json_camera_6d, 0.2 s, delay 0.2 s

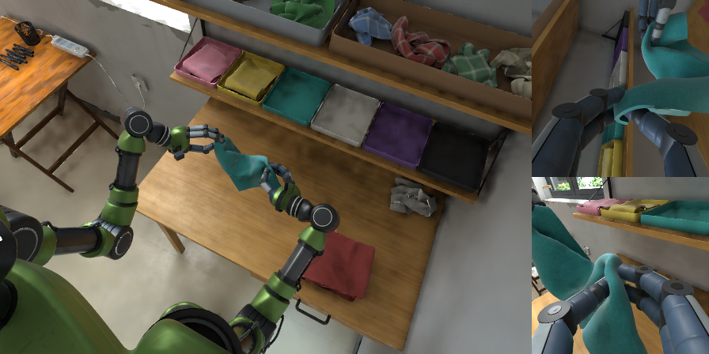R 18 -21 1043, -32 -68 66, 94 -28 18, 0, tips 0 -11 146, 12 6 147, -12 5 147. L -142 -111 1023, 98 -3 18, -11 67 73, 0, tips 0 7 146, 12 -4 148, -12 -5 147. Base. Camera 2017, 1 -50 -86
{"right": {"position": [0.018, -0.021, 1.043], "rotation": [-0.059, -0.680, -0.731, 0.944, -0.276, 0.181], "gripper": 0.000, "thumb": [0.000, -0.011, 0.146], "index": [0.012, 0.006, 0.147], "middle": [-0.012, 0.005, 0.147]}, "left": {"position": [-0.142, -0.111, 1.023], "rotation": [0.144, 0.740, -0.657, -0.113, 0.671, 0.732], "gripper": 0.000, "thumb": [0.000, 0.007, 0.146], "index": [0.012, -0.004, 0.148], "middle": [-0.012, -0.005, 0.147]}, "base": [0.000, 0.000, 0.000]}

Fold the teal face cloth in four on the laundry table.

{"right": {"position": [0.015, -0.011, 1.064], "rotation": [-0.063, -0.691, -0.720, 0.947, -0.268, 0.175], "gripper": 0.000, "thumb": [0.000, 0.009, 0.136], "index": [0.012, -0.009, 0.140], "middle": [-0.012, -0.010, 0.140]}, "left": {"position": [-0.136, -0.122, 0.990], "rotation": [0.113, 0.857, -0.502, -0.182, 0.515, 0.838], "gripper": 0.000, "thumb": [0.000, -0.010, 0.137], "index": [0.012, 0.011, 0.140], "middle": [-0.012, 0.007, 0.141]}, "base": [0.000, 0.000, 0.000]}
